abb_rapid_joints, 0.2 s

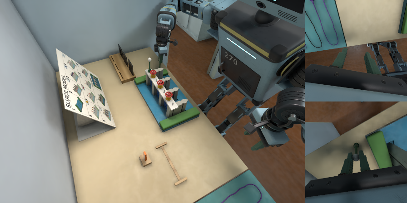R joints 100 83 -86 132 -100 83 64, 350 -372 84, 1 -1 -100, 26 97 -1, 17. L joints 120 74 -77 130 103 -102 -145, 363 328 232, -1 0 -100, -39 -92 1, 48. Torso joints 420. Base. Camera 789 382 757, -28 -54 -79, -90 44 1
T_ROB_R: MoveAbsJ [99.9,83.3,-86.4,131.7,-100.0,82.7,64.2], vmax, fine, tool0;
T_ROB_R: g_MoveTo 17.5;
T_ROB_L: MoveAbsJ [119.7,74.0,-77.3,129.9,102.6,-102.5,-145.3], vmax, fine, tool0;
T_ROB_L: g_MoveTo 48.4;
Set_torso [420.2];
Set_base [0.0,0.0,0.0];

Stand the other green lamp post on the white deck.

T_ROB_R: MoveAbsJ [100.2,83.4,-86.0,131.8,-99.5,83.1,64.1], vmax, fine, tool0;
T_ROB_R: g_MoveTo 0.1;
Set_base [0.1,0.0,0.0];
